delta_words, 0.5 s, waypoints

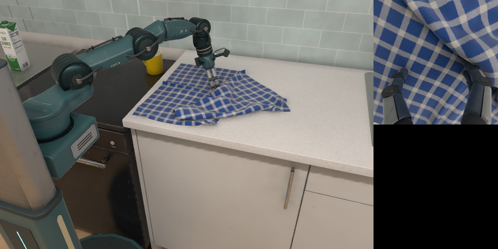R 75 625 1154, 22 98 1, 15 -2 -99, 101, tips 0 -59 121, 10 57 123, -10 58 123. Camera 699, -2 58 81, 100 4 0

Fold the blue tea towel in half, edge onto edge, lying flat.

R right 10 down 3 near 5 cw 1 tipright 2 close 16t500505502i500500500m500496501
